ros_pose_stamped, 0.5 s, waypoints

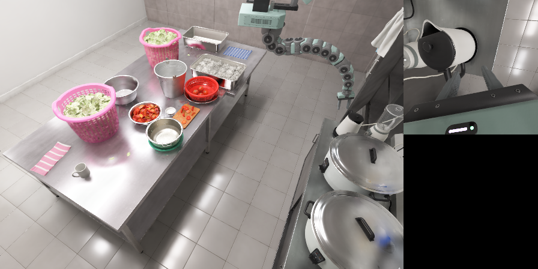R 811 -162 1007, 25 -3 -97, -97 -7 -25, 54. Base. Camera -28 -1803 2255, -15 65 -74, 98 22 0
pose: {position: {x: 0.8112, y: -0.1617, z: 1.0069}, orientation: {x: -0.723, y: 0.679, z: -0.103, w: 0.073}}
gripper: {position: 0.0544}
base: {forward: 0.0000, left: 0.0000, turn_left: 0.000}

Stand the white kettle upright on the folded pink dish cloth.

pose: {position: {x: 0.8106, y: -0.1619, z: 1.0066}, orientation: {x: -0.723, y: 0.679, z: -0.103, w: 0.073}}
base: {forward: 0.0851, left: 0.0381, turn_left: 0.030}
